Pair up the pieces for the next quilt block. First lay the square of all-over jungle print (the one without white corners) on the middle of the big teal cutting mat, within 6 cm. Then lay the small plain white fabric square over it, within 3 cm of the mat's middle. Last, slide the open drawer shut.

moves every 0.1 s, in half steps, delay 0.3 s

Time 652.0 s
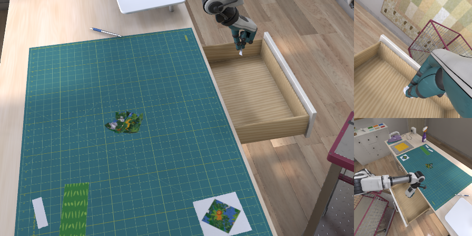C546 R551717546500600500593500536000t515540626i516555626m507545563r490543556e617637526

R469484473501470502500e484494487
R468486471500470500500
R465488468500470500500
R465490468501470502500
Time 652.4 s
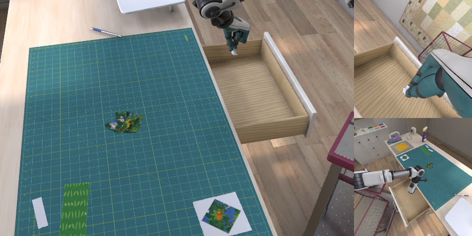C546 R544713540500600500583500555000t515540626i516555626m507545563r490543556e614635522

R465492468501470502500
R465494468498470501500
R465498468500470500500
R464498466500470500500
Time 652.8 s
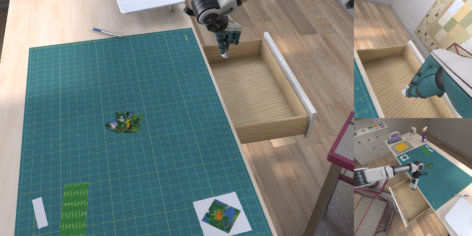C546 R536711534500600501569500572000t515540626i516555626m507545563r490543556e610634520

R463496465500470500500
R461496465501470502500
R461496463501470502500
R461496463498470501500
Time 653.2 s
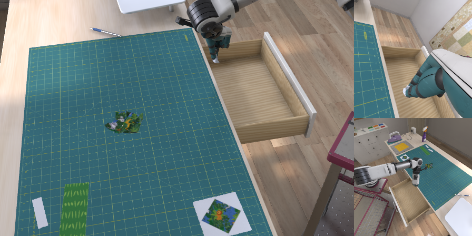C546 R527711526500600500551500586000t515540626i516555626m507545563r490543556e606635518

R460496462498470501500e477502485
R462496461500470500500
R460496462501470502500
R456498463501470502500
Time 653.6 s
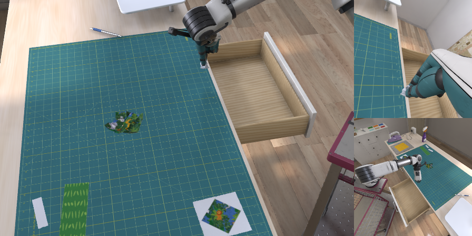C546 R518711519500600500531500595000t516540626i516555626m507545563r490543556e602636515

R458498462500470500500
R457496460500470500500
R457496460498470501500
R456496461499470503500
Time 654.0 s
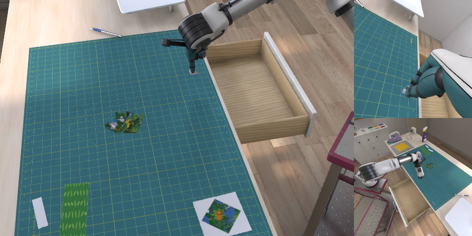C546 R509711510500600500509500600000t515540626i516554626m507545563r490543556e598637512

R453496460501470502500
R452496458501472502500
R452498458498474501500
R453496460498474501500
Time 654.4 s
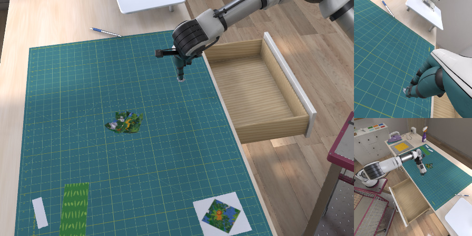C546 R499711502500600500487500599000t515540626i516554626m507545563r490543556e593639510

R450496459501474502500
R451498454501474502500
R449500455501476502500
R450500457500476500500
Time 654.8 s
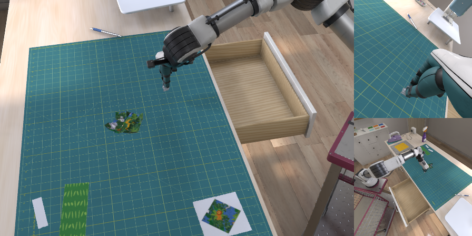C546 R488711493501600500467500594000t515540626i516554626m507545563r490543556e586643507

R449500455498476501500
R446498454499474503500
R450498457501476502500e467520468
R453496460501478502500
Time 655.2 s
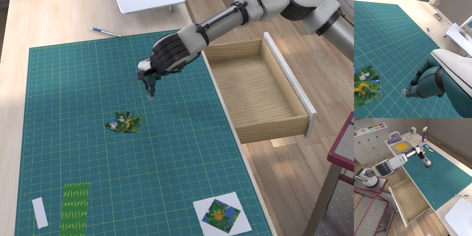C546 R477711483501600500450500587000t515540626i516554626m507545563r490543556e579647502

R461496465499482503500
R469498473499484503500
R476496477501488502500
R486494486500492500500
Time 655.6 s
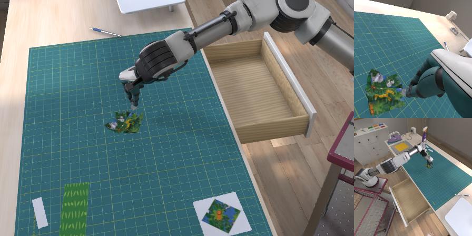C546 R465712474501600500436500577000t515540626i516554626m507545563r490543556e572652495

hold
R502496499
hold
hold
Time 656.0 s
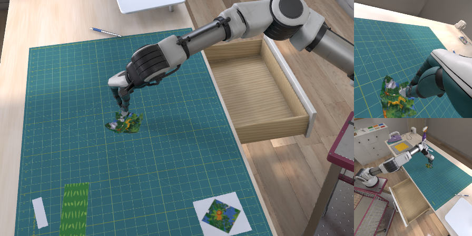C546 R459712469500600500429500570000t515540626i516554626m507545563r490543556e568655492

hold
hold
hold
hold
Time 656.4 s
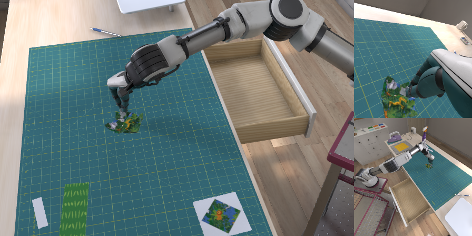C546 R459712469500600500429500570000t515540626i516554626m507545563r490543556e568655492

R502496499
hold
hold
hold
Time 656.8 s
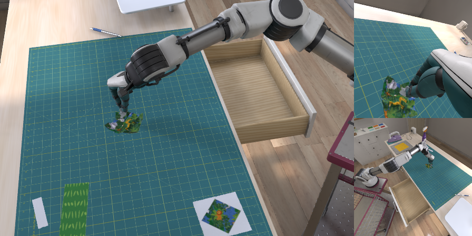C546 R459712469500600500429500570000t515540626i516554626m507545563r490543556e568655492

hold
hold
hold
hold
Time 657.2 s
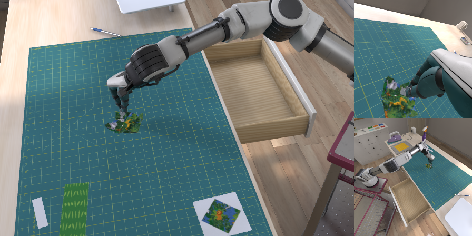C546 R459712469500600500429500570000t515540626i516554626m507545563r490543556e568655492

hold
hold
hold
hold
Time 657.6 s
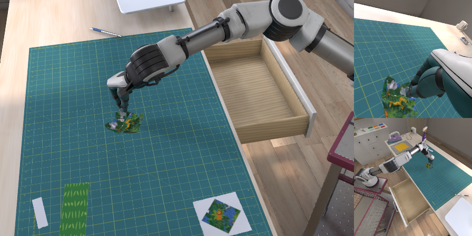C546 R459712469500600500429500570000t515540626i516554626m507545563r490543556e568655492

hold
hold
hold
hold
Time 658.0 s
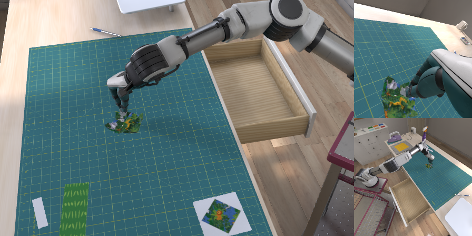C546 R459712469500600500429500570000t515540626i516554626m507545563r490543556e568655492

hold
hold
hold
hold
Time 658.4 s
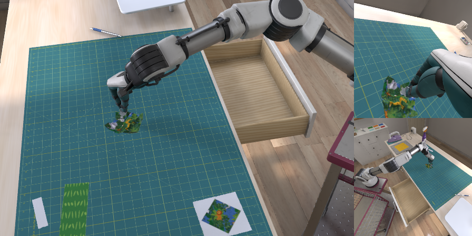C546 R459712469500600500429500570000t515540626i516554626m507545563r490543556e568655492

hold
hold
hold
R506500500
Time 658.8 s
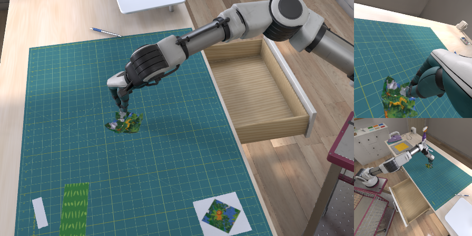C546 R459712469500600500429500570000t515540626i516554626m507545563r490543556e568655492

R510506498
R514512497
R516516496
R517520494
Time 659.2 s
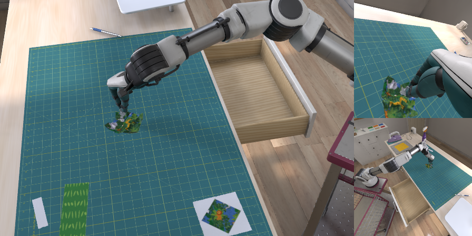C546 R459712469500600500429500570000t515540626i516554626m507545563r490543556e568655492

R515522494
R512520498
R507516502
R501512504
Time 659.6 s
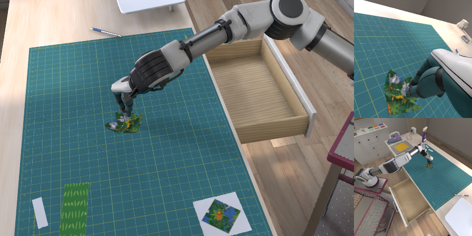C546 R462716467500600500429500570000t515540626i516554626m507545563r490543556e569655494

R498510505
R496506506
R494504507
R495502508
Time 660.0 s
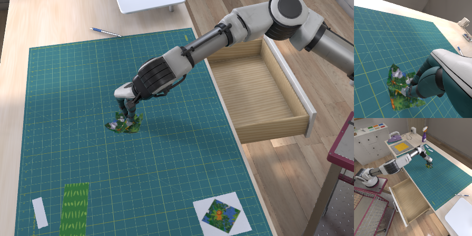C546 R463721467500600500429500570000t515540626i516554626m507545563r490543556e569657495

R496500508
hold
R501496502
hold
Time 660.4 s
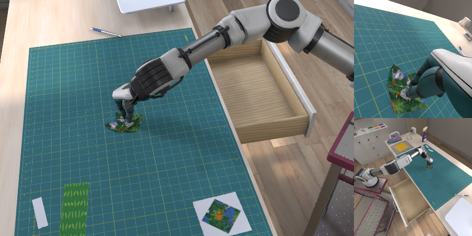C546 R461723469500600500429500570000t515540626i516554626m507545563r490543556e568659495

hold
hold
hold
hold
R504494500
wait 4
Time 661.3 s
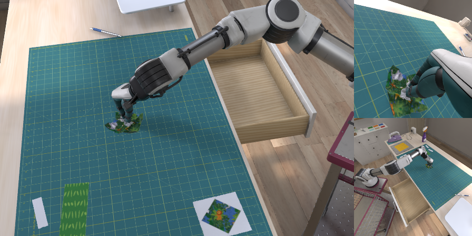C546 R461723469500600500429500570000t515540626i516554626m507545563r490543556e568659495

hold
hold
hold
hold
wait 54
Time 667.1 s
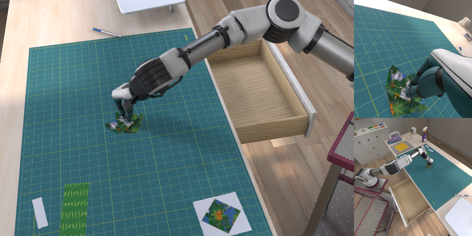C546 R461723469500600500429500570000t515540626i516554626m507545563r490543556e568659495

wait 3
R500496504
R498496505
R496496506
R496496506
hold
hold
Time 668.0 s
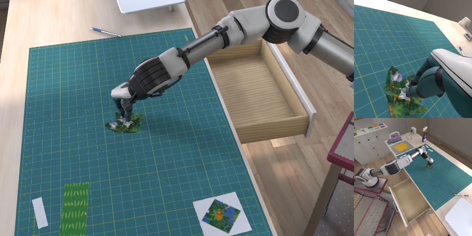C546 R460723470500600500429500570000t515540626i516554626m507545563r490543556e568659495

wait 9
Rt501512496i502488496m500500501r500500501
Rt501503498i501496498m500499505r500499505
Rt500495499i500505499m500499506r500497507
Rt500492499i499507499m500498508r500497507
Rt500491499i499508500m500500506r500499506
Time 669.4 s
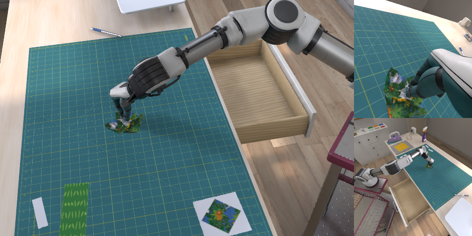C546 R459723471500600500429500570000t515540626i516554626m507545563r490543556e567660495

Rt500495499i499505500m500500505
Ri500501500
Rt500499500i500501500
R503494501t500498500i500502500
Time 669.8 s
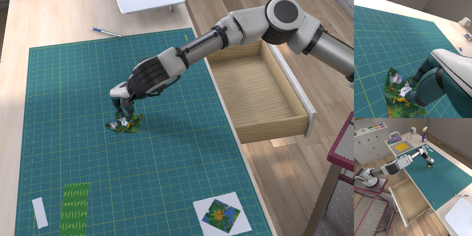C546 R459723471500600500429500570004t515533624i516561625m507543573r490540565e567660495

R501488504
R500480504t500497500i500503500
R500472504
R501466504t500497500i500503500
R503464503i499502500
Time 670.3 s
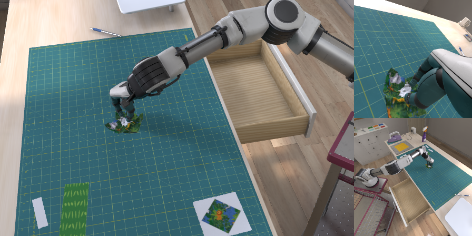C546 R459722471500600500429500570008t515530624i516563625m507543574r490540566e568659495

R505466502
R505470502
R504478500
hold
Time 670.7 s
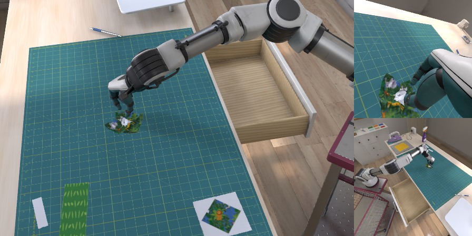C546 R459716472500600500429500570012t515527624i515566625m507543574r490540566e568657494

hold
R503496501
hold
Rt506503501i500504501m499500501
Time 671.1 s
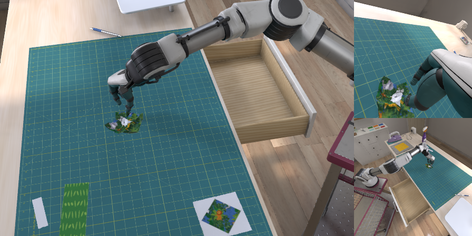C546 R459713472500600500429500570013t515527624i515566625m507543574r490540566e569656494

Rt529516497i500527500m499503518r500499508
Rt547534484i503552491m497535548r498511536
Rt543550468i508563476m495588539r494555552
Rt517556457i509544476m499602505r493597526
Rt495544465i508521484m502571478r494591491
Rt490523481i505509492m502519489r499542484
